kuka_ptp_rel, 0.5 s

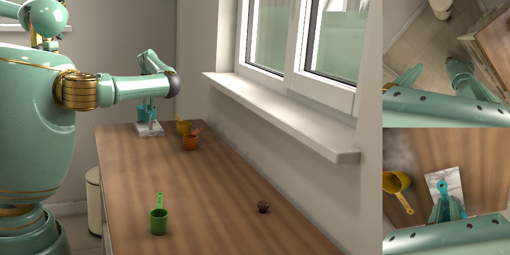R joints 102 19 -80 82 -137 122 147, 579 -77 97, 0 0 -100, -80 60 0, 15. L joints 21 135 14 129 164 -91 63, 366 303 246, 0 0 -100, 0 -100 0, 110. Torso joints 189. Base. Camera -610 -1194 541, 76 57 -30, 61 -79 3

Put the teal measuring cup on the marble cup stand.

R: PTP_REL {A1 -0.49, A2 0.00, A3 -0.06, A4 -0.06, A5 -0.18, A6 -0.44, A7 0.13}
R: GRIP(9.6)
